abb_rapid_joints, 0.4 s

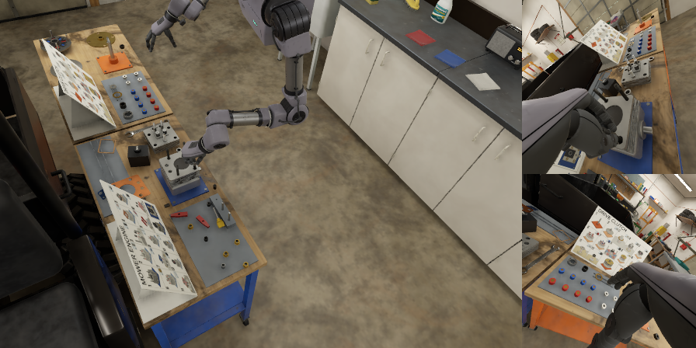R joints -47 66 120 11 -33 57, 338 -440 237, 0 0 -100, 100 0 0, 96, tips 15 -12 123, 26 105 124, 5 106 125, -16 106 122, -40 102 103. L joints -14 6 114 29 -70 -41, 370 225 149, 0 0 -100, -75 66 0, 4, tips 15 -37 124, 21 -55 124, 5 -58 125, -12 -43 56, -28 -40 51. Torso joints 694. Base. Camera 566 1137 1256, -30 -55 -78, -92 38 9
T_ROB_R: MoveAbsJ [-46.5,65.9,120.0,10.9,-33.1,56.7], vmax, fine, tool0;
T_ROB_R: g_MoveTo 96.0;
T_ROB_R: Set_thumb [15.0,-12.0,123.1];
T_ROB_R: Set_index [25.9,105.4,124.4];
T_ROB_R: Set_middle [5.0,106.2,125.3];
T_ROB_R: Set_ring [-16.1,106.2,121.7];
T_ROB_R: Set_little [-39.7,102.0,103.2];
T_ROB_L: MoveAbsJ [-14.3,5.9,113.7,29.3,-70.4,-41.2], vmax, fine, tool0;
T_ROB_L: g_MoveTo 4.3;
T_ROB_L: Set_thumb [15.0,-37.3,123.6];
T_ROB_L: Set_index [21.1,-54.8,124.4];
T_ROB_L: Set_middle [5.0,-58.4,124.9];
T_ROB_L: Set_ring [-11.8,-43.2,55.9];
T_ROB_L: Set_little [-27.8,-40.4,50.9];
Set_torso [693.5];
Set_base [0.0,0.0,0.0];

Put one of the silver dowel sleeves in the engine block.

T_ROB_L: MoveAbsJ [-14.2,5.6,110.2,29.6,-67.5,-43.1], vmax, fine, tool0;
T_ROB_L: g_MoveTo 0.0;
T_ROB_L: Set_thumb [15.1,-50.3,118.6];
T_ROB_L: Set_index [21.0,-49.8,122.5];
T_ROB_L: Set_middle [5.0,-48.4,119.9];
T_ROB_L: Set_ring [-11.7,-43.3,55.9];
T_ROB_L: Set_little [-27.6,-40.5,50.9];
Set_base [-0.1,0.1,0.0];
